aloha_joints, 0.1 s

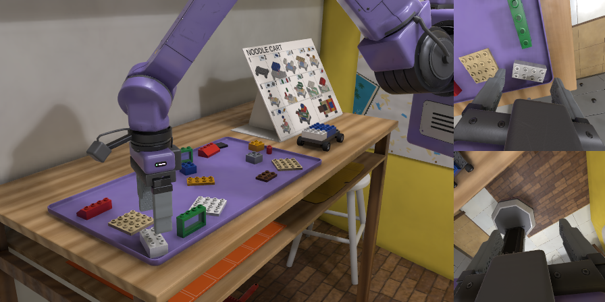R joints 161 56 43 116 -16 -112 82, 402 -257 303, 0 0 -100, 0 -100 0, 94. L joints 167 36 -60 106 3 -42 -142, 243 631 68, 0 0 -100, -100 6 0, 76. Torso joints 705. Camera -408 861 424, 82 -47 -34, -49 -87 0
[2.913, 0.633, -1.053, 1.853, 0.045, -0.734, -2.482, 0.81, 2.811, 0.983, 0.750, 2.027, -0.282, -1.962, 1.425, 1.00, 0.705]

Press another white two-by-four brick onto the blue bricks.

[2.911, 0.632, -1.052, 1.853, 0.044, -0.731, -2.481, 0.81, 2.811, 0.982, 0.750, 2.027, -0.281, -1.961, 1.425, 1.00, 0.705]
